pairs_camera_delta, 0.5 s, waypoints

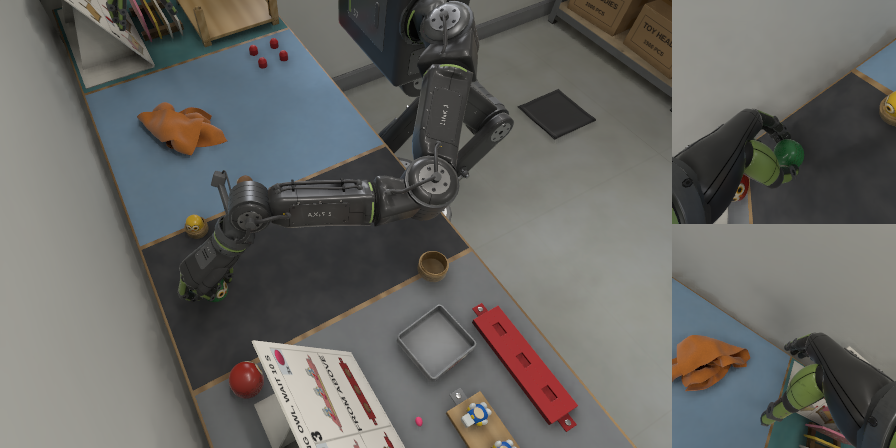R -424 -464 1053, 1 56 83, -89 38 -24, 96, tips 15 -12 123, 21 106 124, 4 106 125, -13 107 122, -28 104 102. L -232 114 880, 1 56 83, 87 -41 26, 39, tips 15 -19 124, 24 -72 125, 6 -74 125, -10 -42 56, -22 -41 51. Base. Camera 851, -1 -56 -83

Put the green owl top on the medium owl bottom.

R: position x=+0 y=-1 z=+0 rotation rx=-0.1 ry=+0.0 rz=+0.0 | L: position x=-10 y=-50 z=-3 rotation rx=+0.4 ry=+0.2 rz=+0.3 grip=-14 thumb thumb_x=+1 thumb_y=-20 thumb_z=-4 index index_x=-1 index_y=+10 index_z=-2 middle middle_x=+0 middle_y=+10 middle_z=-3 ring ring_x=-1 ring_y=-1 ring_z=-1 little little_x=+0 little_y=-1 little_z=-1 | base forward=+0 left=+0 turn_left=+0.0
